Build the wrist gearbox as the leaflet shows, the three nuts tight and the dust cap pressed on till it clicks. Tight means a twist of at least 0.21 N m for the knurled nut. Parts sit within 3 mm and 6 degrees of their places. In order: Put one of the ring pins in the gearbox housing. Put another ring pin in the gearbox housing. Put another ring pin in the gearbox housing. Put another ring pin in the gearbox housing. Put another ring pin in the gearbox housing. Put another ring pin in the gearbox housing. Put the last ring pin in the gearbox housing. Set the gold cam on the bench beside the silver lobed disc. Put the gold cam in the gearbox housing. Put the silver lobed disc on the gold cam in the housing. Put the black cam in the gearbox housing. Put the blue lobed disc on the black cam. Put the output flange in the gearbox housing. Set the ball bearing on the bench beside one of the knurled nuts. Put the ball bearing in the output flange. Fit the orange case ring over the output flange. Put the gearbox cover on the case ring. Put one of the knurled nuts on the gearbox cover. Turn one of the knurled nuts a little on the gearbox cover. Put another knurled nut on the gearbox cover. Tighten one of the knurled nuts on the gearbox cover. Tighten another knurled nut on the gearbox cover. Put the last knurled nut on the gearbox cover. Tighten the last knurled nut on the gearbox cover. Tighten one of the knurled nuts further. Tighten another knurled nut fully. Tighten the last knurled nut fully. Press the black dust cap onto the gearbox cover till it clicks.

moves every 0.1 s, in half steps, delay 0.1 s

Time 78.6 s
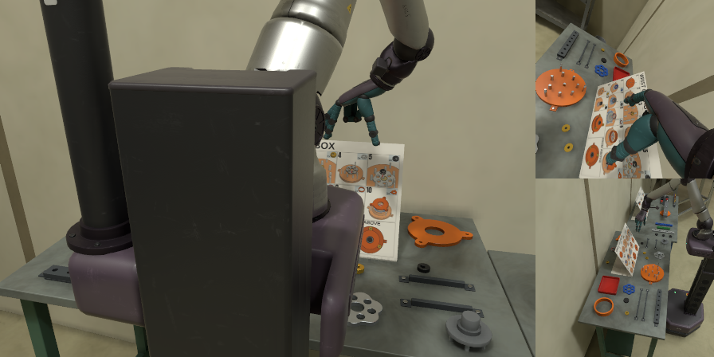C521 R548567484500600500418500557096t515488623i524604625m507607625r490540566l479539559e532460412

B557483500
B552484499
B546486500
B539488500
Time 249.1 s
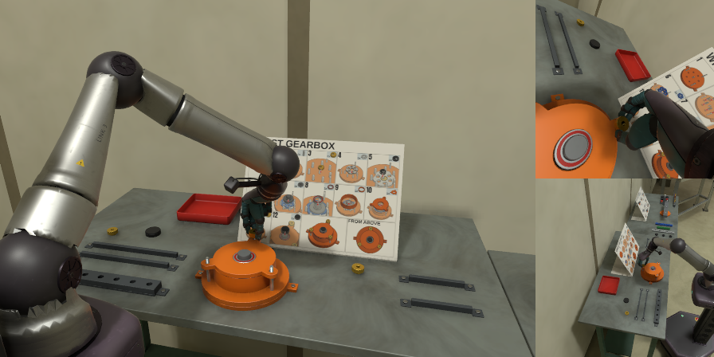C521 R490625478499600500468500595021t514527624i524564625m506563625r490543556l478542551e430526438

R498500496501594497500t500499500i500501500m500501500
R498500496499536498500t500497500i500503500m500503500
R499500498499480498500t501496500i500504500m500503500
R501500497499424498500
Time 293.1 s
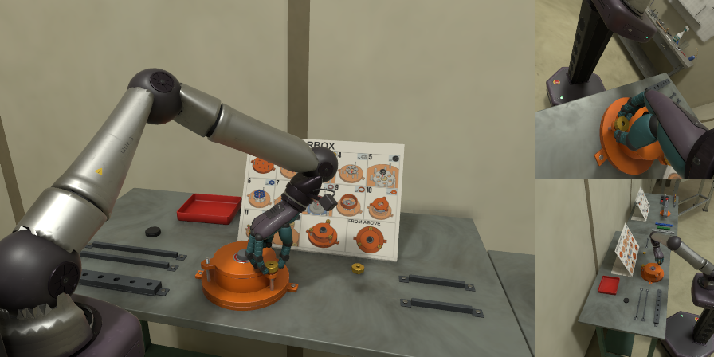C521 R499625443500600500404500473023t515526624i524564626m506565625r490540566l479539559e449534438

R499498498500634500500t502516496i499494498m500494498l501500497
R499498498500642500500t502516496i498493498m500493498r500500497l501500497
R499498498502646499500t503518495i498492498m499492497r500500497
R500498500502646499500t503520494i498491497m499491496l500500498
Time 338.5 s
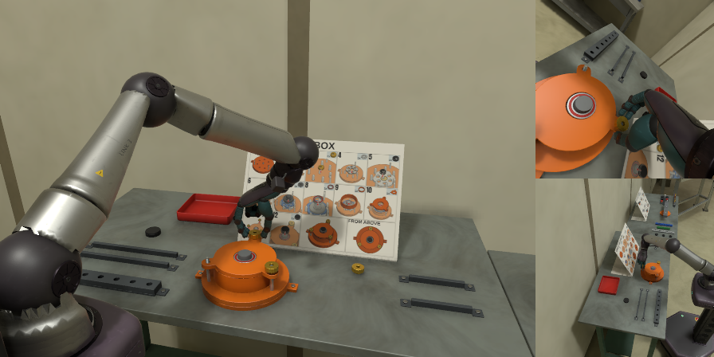C521 R490625478501600500402501519030t515524624i524569625m506569625r490540565l478539558e445538442

R499498498498378501500
R497498499498406501500m500496500
R499498498498462501500t500499500i500496500m500501500
R499498498500518500500i500496500m500501500
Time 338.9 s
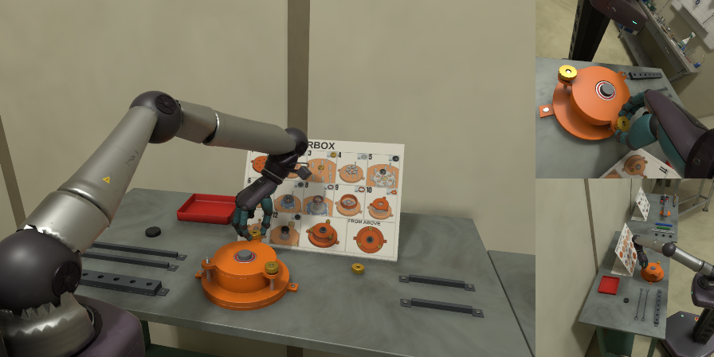C521 R490625478500600500413500450024t515526624i523566625m506566625r490540566l479539559e445546446

R499498498500574500500t500502500i500501500m500499500
R499498498500612500500t501510498i500499499m500495499r500500498l500500499
R501498497500634500500t501513497i499496498m500494498r500500497l500500497
R501498497500644500500t502511498
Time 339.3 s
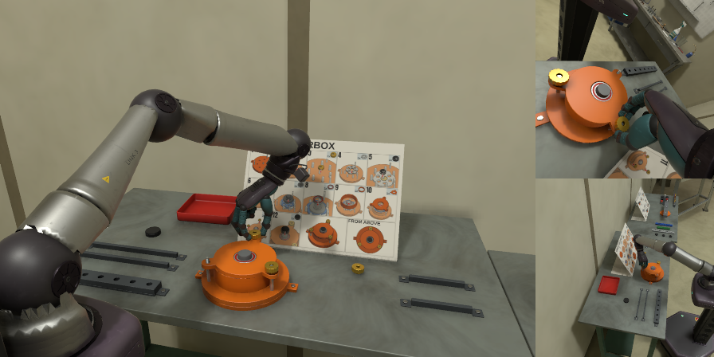C521 R490625478500600500403500474024t514526625i524566625m506566625r490540566l479539559e446544444

R499498498501648502500t503512497i499495499m500495498r500500497
R499498498503648501500t504513497i499494499m499493498r500500497l500500498
R499498498502648499500t504515496i499493498m499492497l501501498
R499498498502646499500t504516496r500500497l501501498
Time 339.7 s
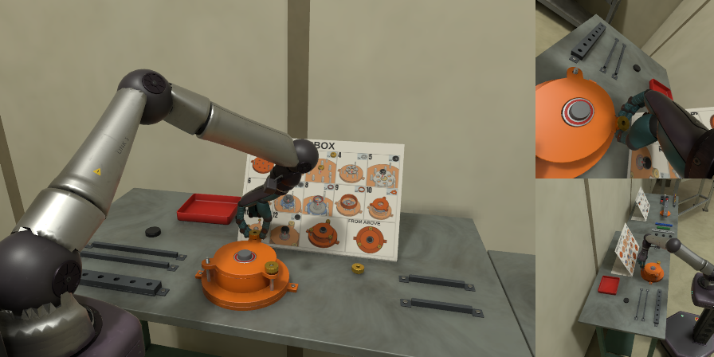C521 R490625478500600500422500562022t514528624i524564625m506565625r491540562l479540556e439530439

R499498498500646500500t504518495i499492498m500492497r500500497l500501498
R500498496500642500500t503515496i499494498m500494498r500500498
R500498496502624499500t501505499i499498500m500498500r500500501l500500501
R500498496501598497500t500499500i500501500m500501500
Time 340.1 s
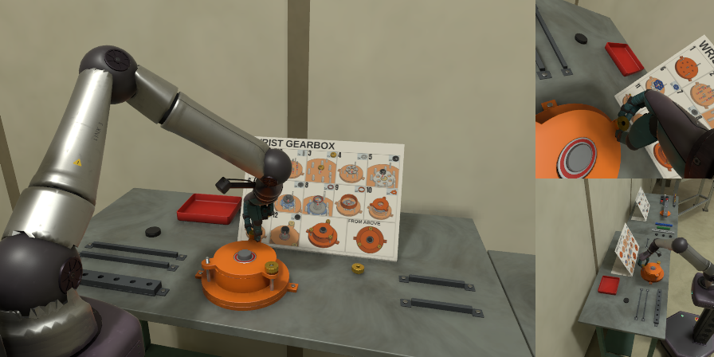C521 R490626478499600500492500600021t514528624i524564625m506564625r491540559l479541553e425522435

R500498496501560497500t501497500i500504500m500503500
R500498496499530498500t501497500
R501498497m500502500
hold
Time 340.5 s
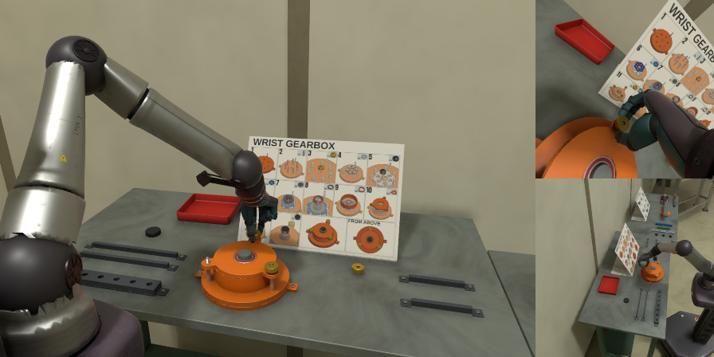C521 R490625478500600500526500597027t514525624i524567625m506568625r491540561l479541555e419520433

hold
hold
Rr500500502l500499501
Rt501500500i500501500m500501500l500499503
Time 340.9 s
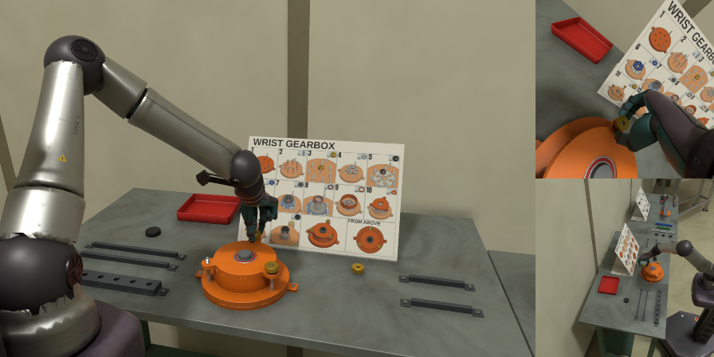C521 R490625478500600500527500596029t514524624i524568625m506568625r491540561l479541555e418520433

Rt501498500i500503500m500503500l500498503
Rr500500502
R501494497i500503500l500500502
R507478497r499500502
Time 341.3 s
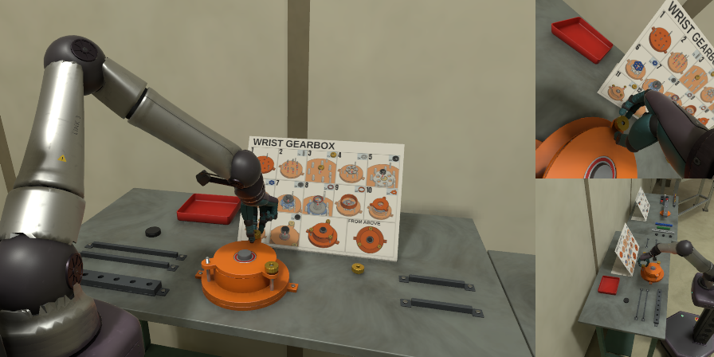C521 R490625478500600500527500596033t515522624i524571625m506571625r491540564l479539558e418520433

R522464495500498500500t500498500i500502500m500502500e505494496
R560472488500492500500r500500502e539508509
R598492480500488500500e579530524
R628508473501482502500e612546528
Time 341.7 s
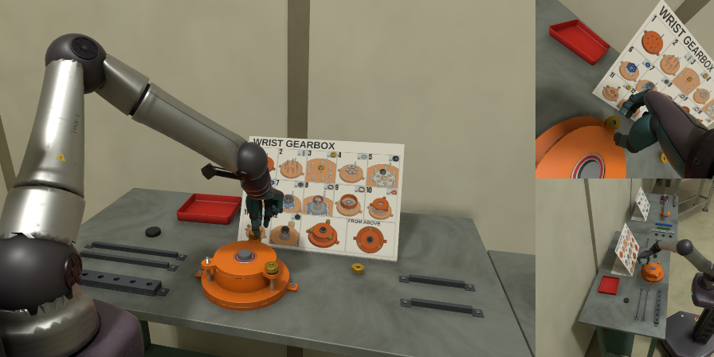C521 R495621477501600500525500597037t514521624i524573625m506573625r490540566l478539559e419519433

R638514470501478502500e625556524
R640516469501476502500
R640516469502476499500
R640518469502476499500
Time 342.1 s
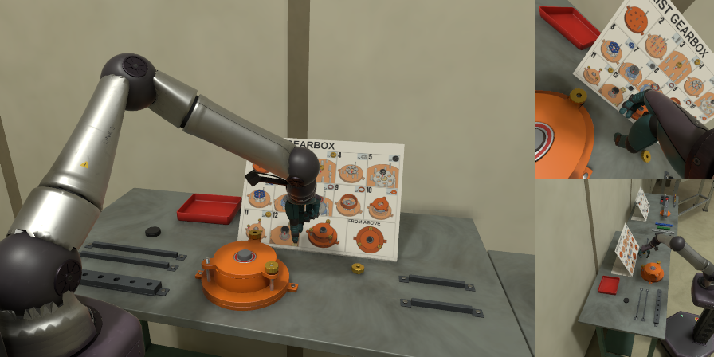C521 R518623473500600499513501599037t514521624i524573625m506573625r490540566l479539559e439528437

R638522470502476499500
R636530471500476500500
R626538473500478500500
R598546478502484499500
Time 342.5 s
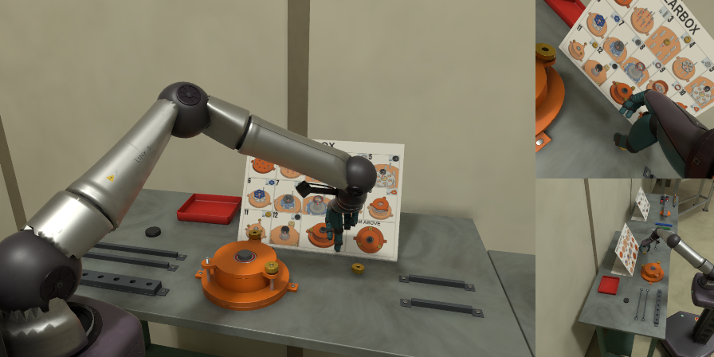C521 R541627469500600499499501600037t514521624i524573625m506573625r490540566l479539559e461540435

R561548485502490499500
R530536493
hold
hold
